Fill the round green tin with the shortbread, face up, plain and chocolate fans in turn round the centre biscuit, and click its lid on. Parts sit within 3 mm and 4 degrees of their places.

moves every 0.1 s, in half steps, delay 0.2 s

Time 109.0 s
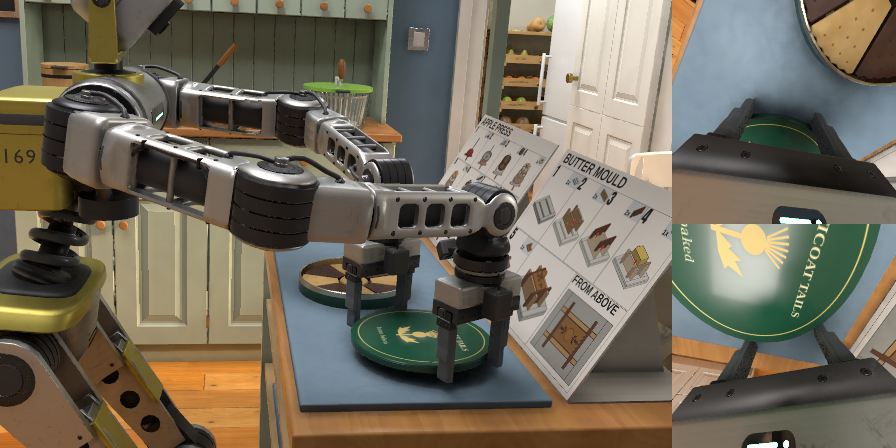C516 R549615477501600500583500557080e485553444 L521615519499600501583500556080e487549581

R496480509 L504478495
R496470512 L503470498
R492470521 L501468509
R486476537 L493474523
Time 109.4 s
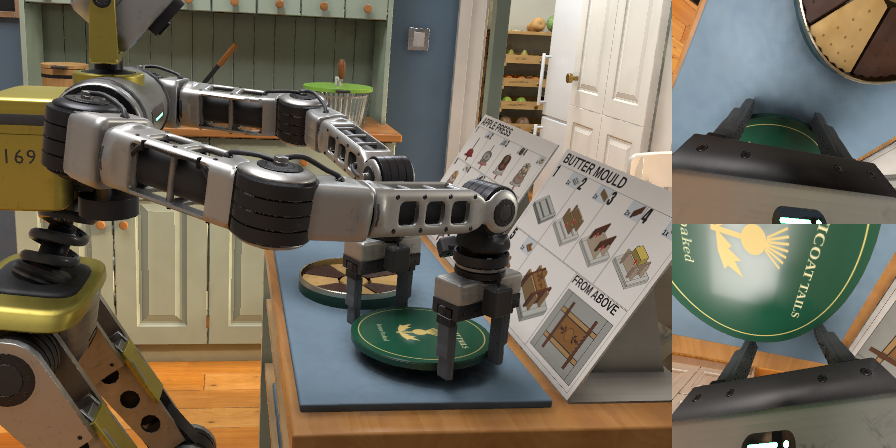C516 R549613477501600499583500556080e485553444 L521614519499600501583500556080e488548581

R479484560 L486480546
R472488579 L479486565
R467492594 L474492580
R464496601e520494535 L472496588e491484598
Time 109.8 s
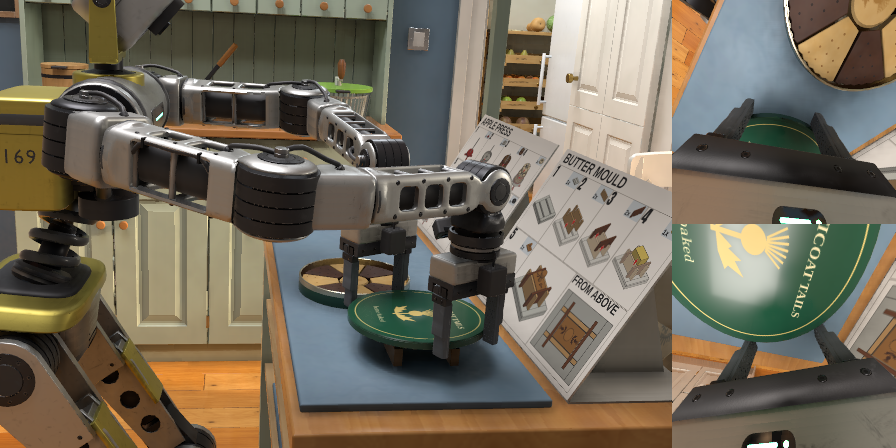C516 R546608485501600499583500556080e487551446 L518608526499600501583500556081e489544594

R463500606 L470498592
R463500606 L468498593
R463500606 L470498592
R463500606 L470498592
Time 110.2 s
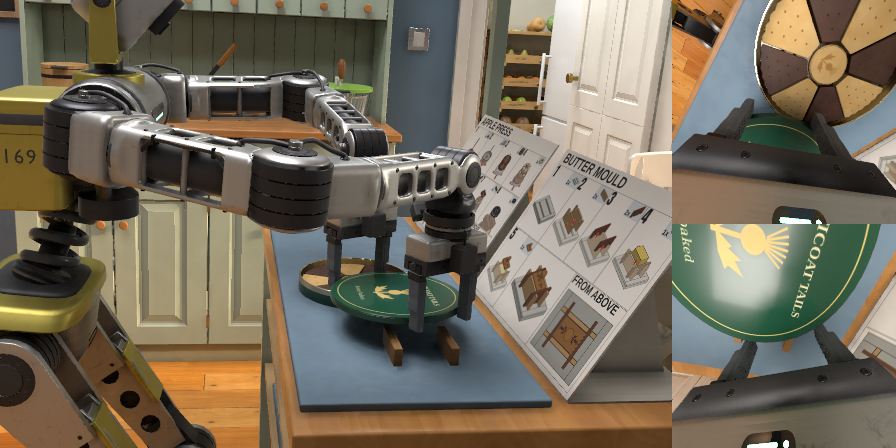C516 R540608504501600499583500556080e491550453 L512608546500600501583500556081e486541615

R463502606 L470500592
R463504606 L469502590
R467506594 L473504581
R470510580 L478508566
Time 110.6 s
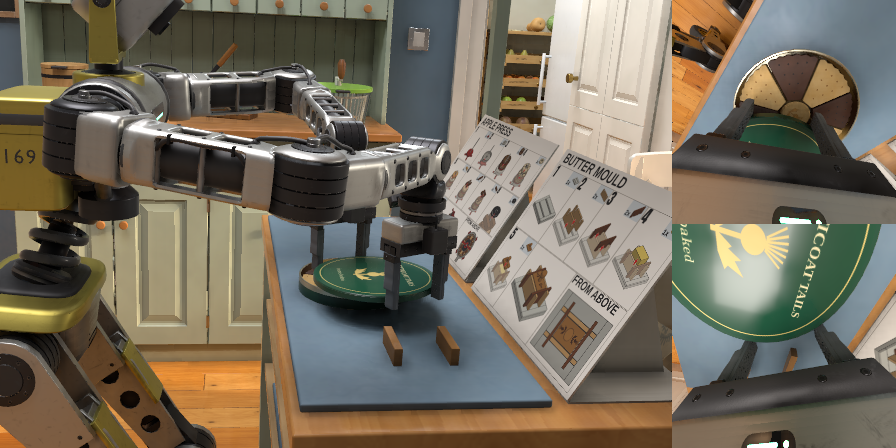C516 R533608525500600499583500556080e495551466 L505609566500600501582500557081e477541634

R478510559 L485508547
R484510543 L490508530
R489506528 L495506515
R491504520 L499504506
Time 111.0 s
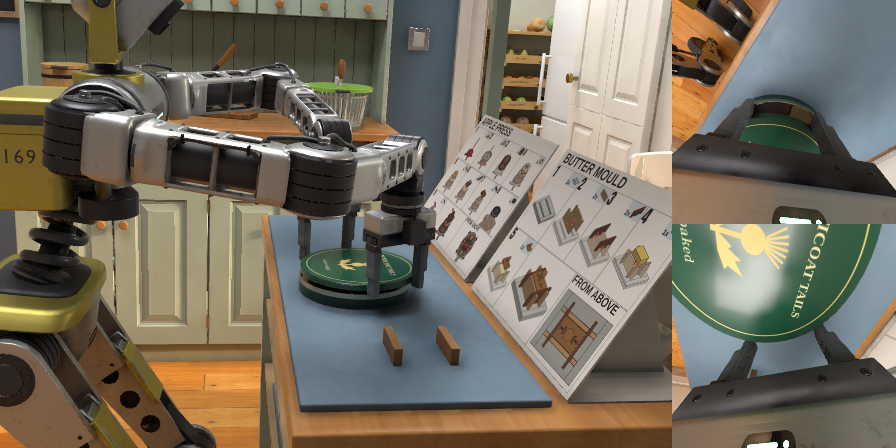C516 R528610538500600499582500557080e496552474 L500610579500600501582500557081e470542644

hold
hold
hold
R496504509 L505502497
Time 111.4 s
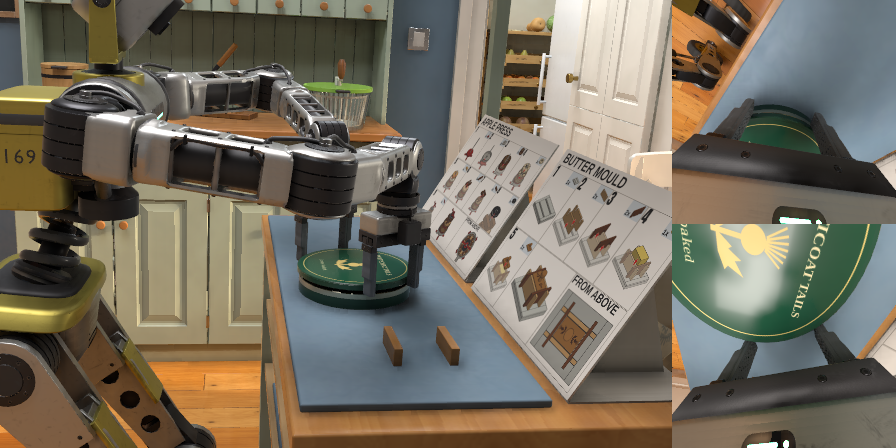C516 R527611540500600499582500557080e496553476 L499611581499600501582500557081e469542645

R496508509 L505506497e500496500
R495512510 L503510498
R496510509 L504508495
R495506508 L504504495
R497504507 L502502496
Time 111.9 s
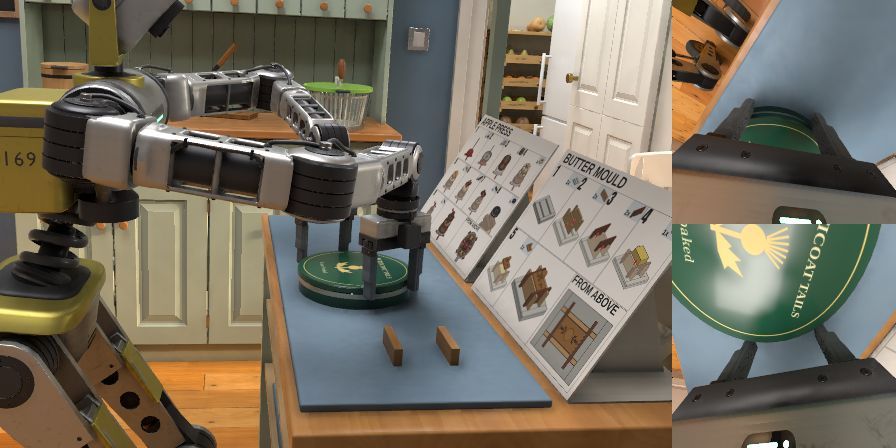C516 R528613541500600499582500557080e496554476 L499613582499600501582500557081e469542645

R499504503 L500502500
R501502497 L496500505
R504494495 L495494508
R504484495 L495486508
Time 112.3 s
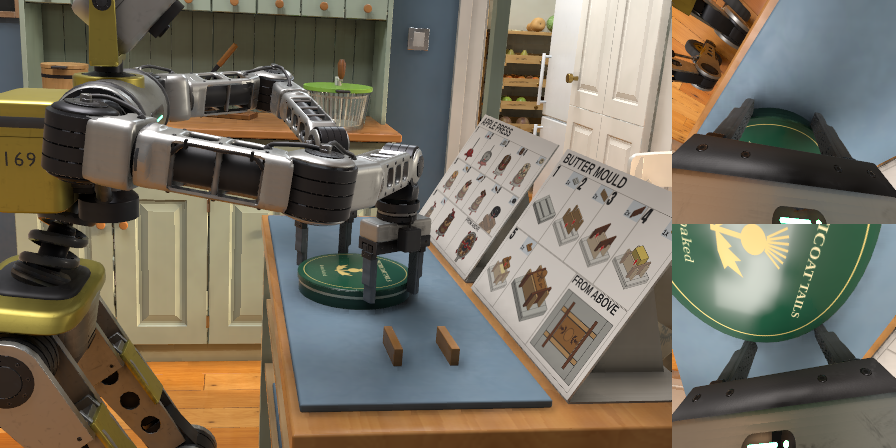C516 R528614541500600500582500557080e496555476 L499614582499600501582500557081e469543645

R500478500 L498478501
R493478507 L505476492
R483486525 L517484475
R475496539 L526496462
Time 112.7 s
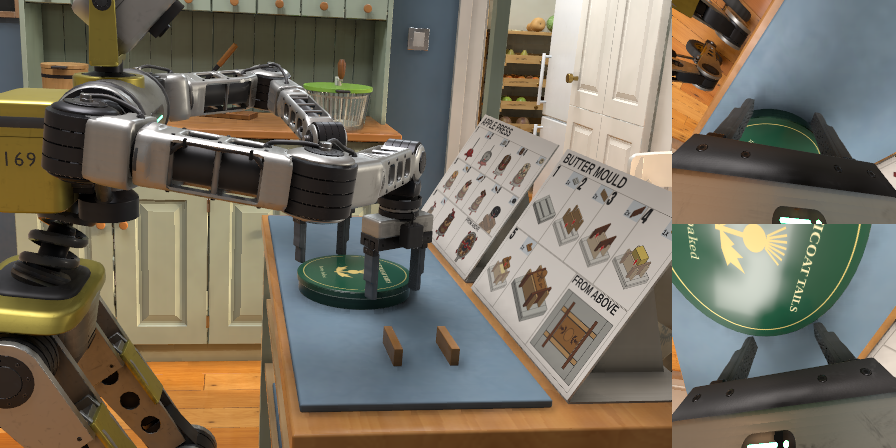C516 R528611540500600500582500557080e496554475 L499611583500600500582500557080e467542647

R480502532 L520504468
R490504514 L509504485
L504502495
hold
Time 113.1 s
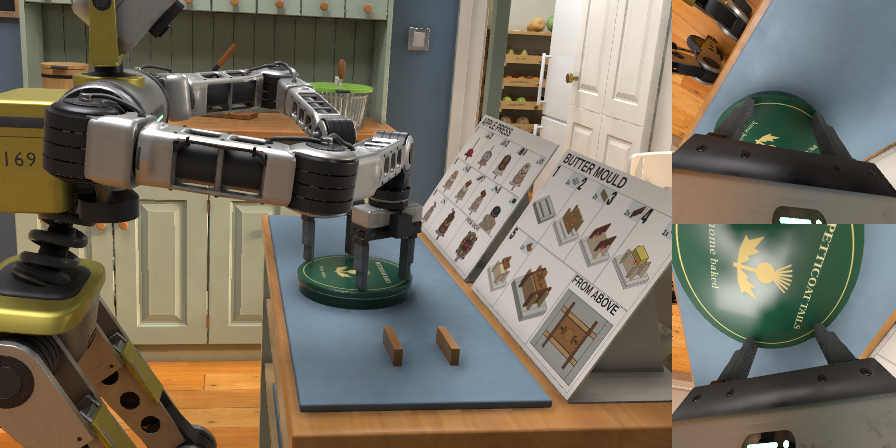C516 R524609546500600500582500557080e497553479 L503610577500600500582500557080e472541641

hold
hold
R500504500 L498504501
R501508502 L500508500
R501508502 L500508500
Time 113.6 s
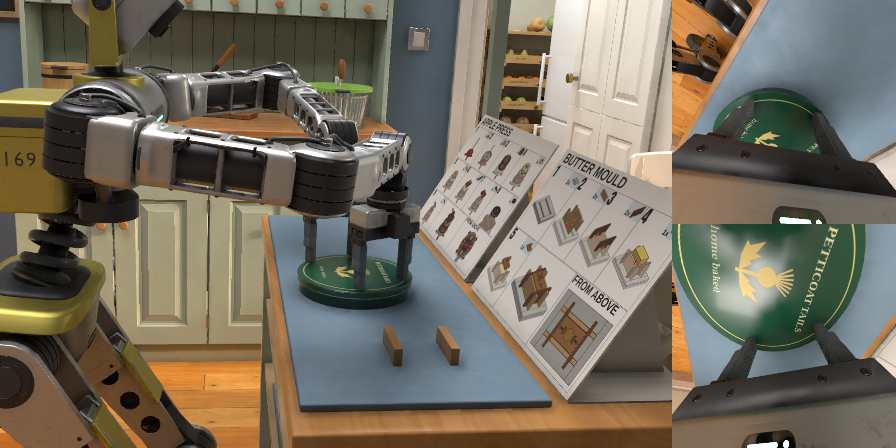C516 R524610546500600500582500557080e497553479 L503610576500600500582500557080e473541641

R500508500 L500508500
R500510500 L500510500
R500512500 L500512500
R500514500 L500514500
hold
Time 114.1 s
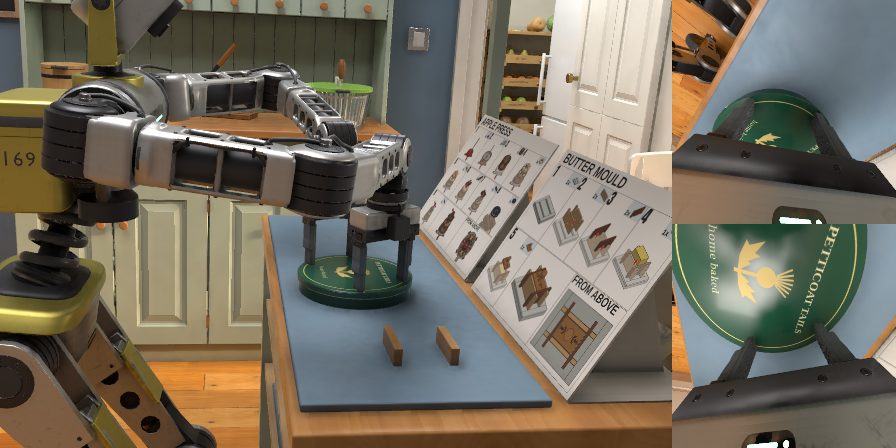C516 R524611547500600500582500557080e497554480 L503611576500600500582500557080e473542641

R500514500 L500514500
R500516500 L500516500
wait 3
R500504500 L500504500
R501494497 L499494503
R509488487 L491490515
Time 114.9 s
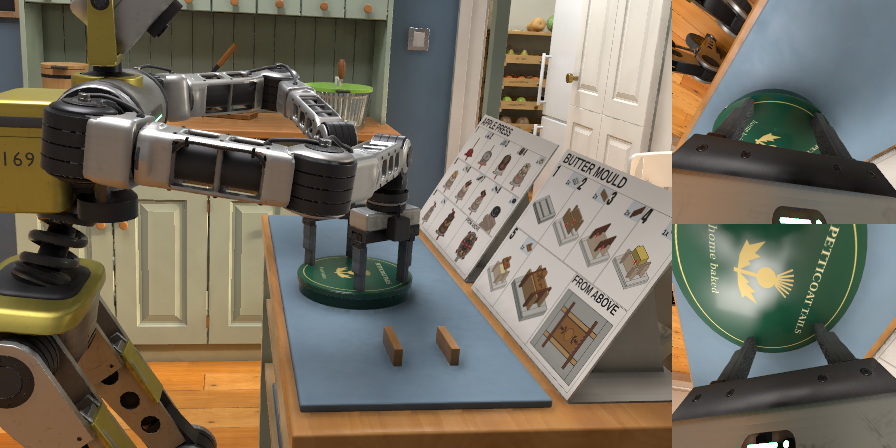C516 R524611546500600500582500557080e497554480 L503611576500600500582500557080e473542641

R519488474 L482488528
R524498466 L478498533
R523510469 L481510531
R513522483 L488524519
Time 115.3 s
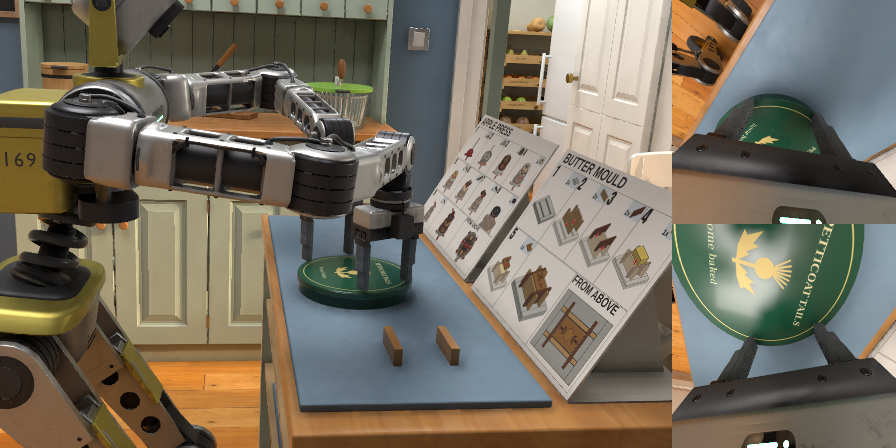C516 R526609543500600500582500557080e497553476 L500609580500600500582500557080e469541645

R502530496 L498530504
R496524505 L505524492
R492512510 L507512489e511500488
R493502511 L505502490e510492489
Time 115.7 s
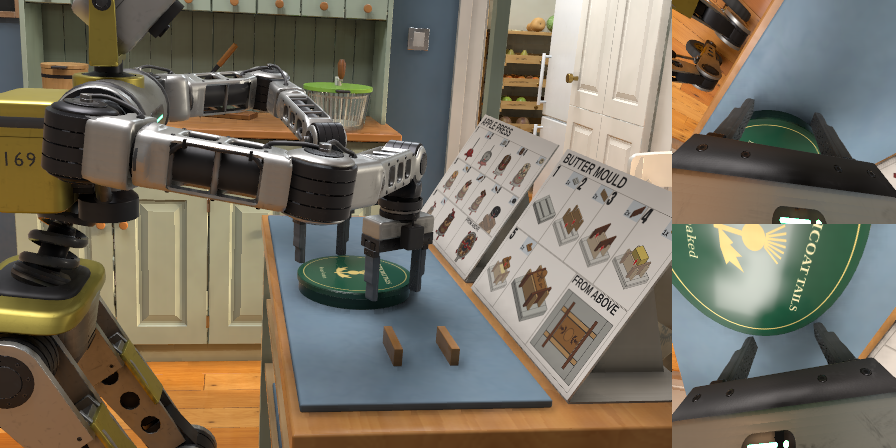C516 R528614540500600500582500557080e496555475 L499614583500600500582500557080e468544646

R495498508 L503498493
R495494508 L504492495
R495488508 L504486495
R495484508 L504484495
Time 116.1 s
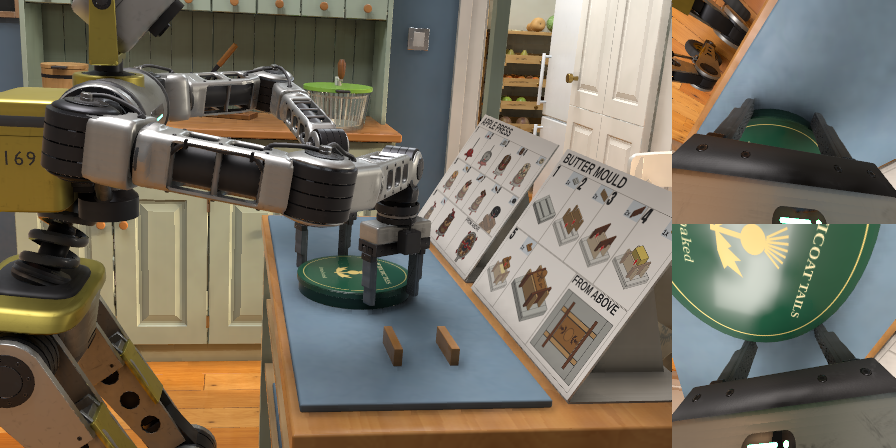C516 R528614541500600500582500557080e496555476 L499615582499600501582500557080e469543645

R494484506 L504484495
R494488506 L504488495
hold
R495496508 L504494495
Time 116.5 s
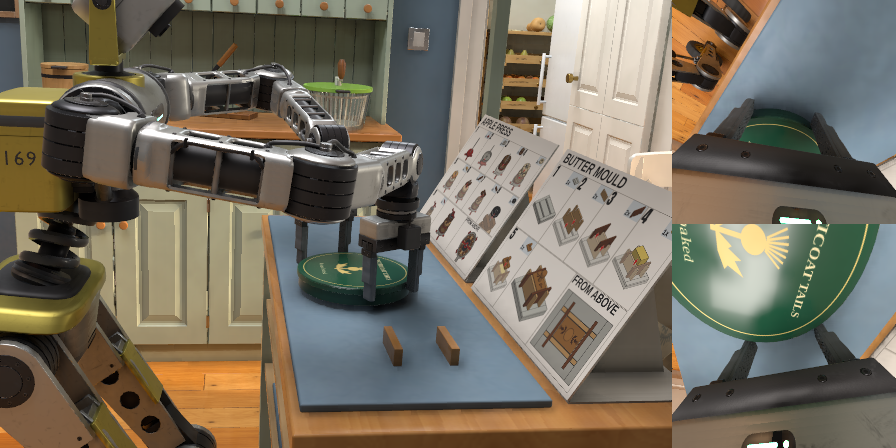C516 R528612541500600499582500557080e496554476 L499613582499600501583500556080e469542645

hold
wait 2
R497502507 L504500495
R497506507 L504506495
R494510506 L504508495
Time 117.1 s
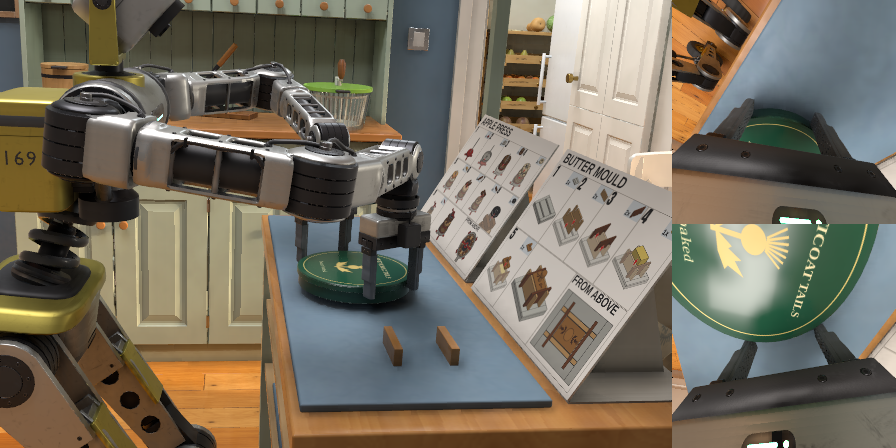C516 R528612541500600499582500557080e496554476 L499612582499600501583500556080e469542645

R496510505 L504508495
R496506505 L502506496
R498504504 L502504499
R502502496 L499500506
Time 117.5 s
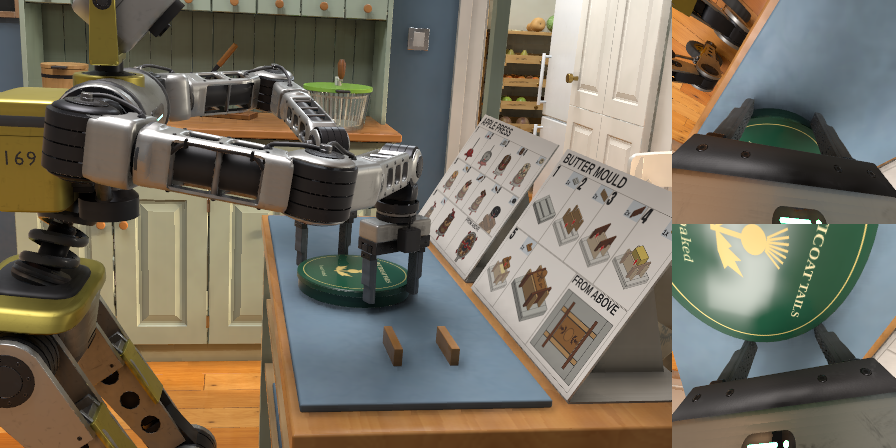C516 R528614541501600499582500557080e496555476 L499614582499600501582500557081e469543645

R507498489 L491498513
R513480483 L487482520
R515460479 L483460522
R515436479 L487434520
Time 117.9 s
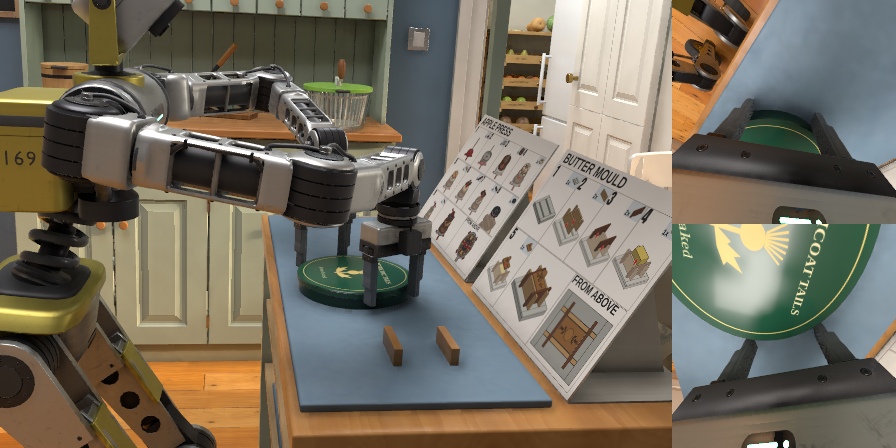C516 R528614540500600500582500557080e496555475 L499615583500600500582500557080e468543646

R512418481 L489418516
R511414484 L487418517
R512426481 L484430520
R509448485 L488450515
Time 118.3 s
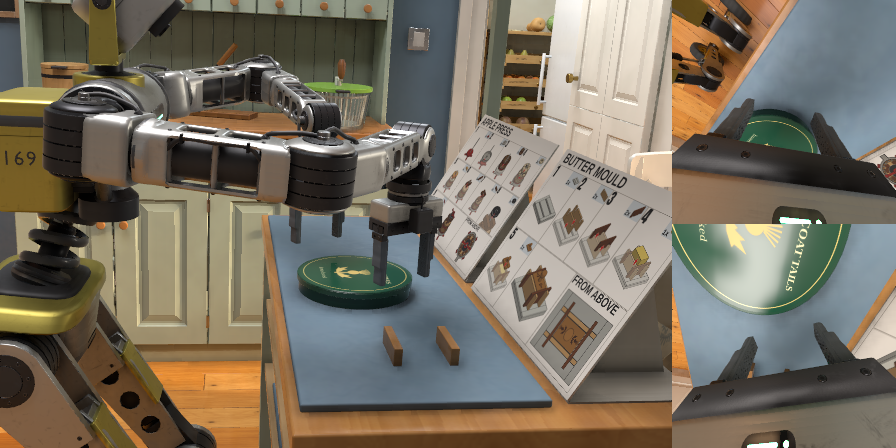C516 R531599535500600500582500557080e496547472 L495600588500600500582500557080e461536652

R506470491 L495468508
R502488496 L499486503
L501496502
hold
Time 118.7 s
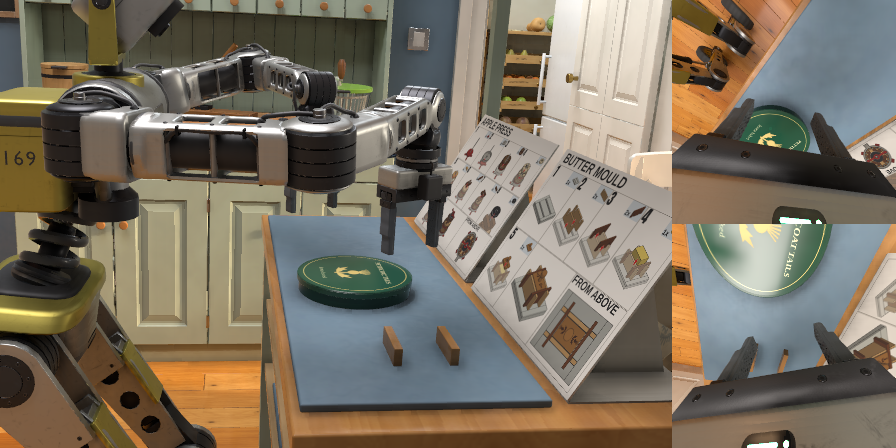C516 R533590533500600500582500557080e496543471 L493591590500600500582500557080e458534654

hold
L500500500
hold
hold
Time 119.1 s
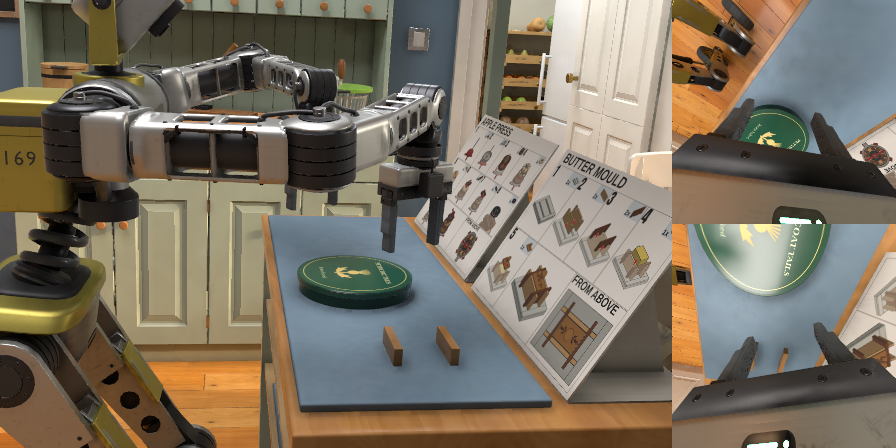C516 R533590532500600500582500557080e496543471 L493590590500600500582500557080e458534654

hold
hold
hold
hold
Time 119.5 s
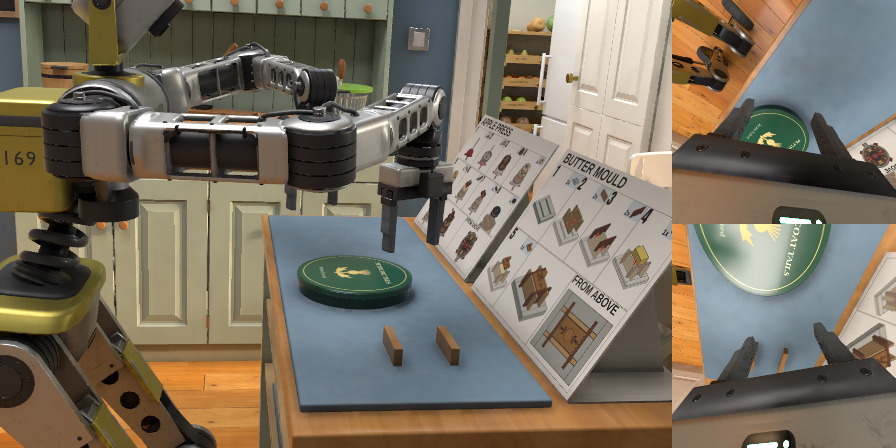C516 R533590532500600500582500557080e496543471 L493590590500600500582500557080e458534654

done
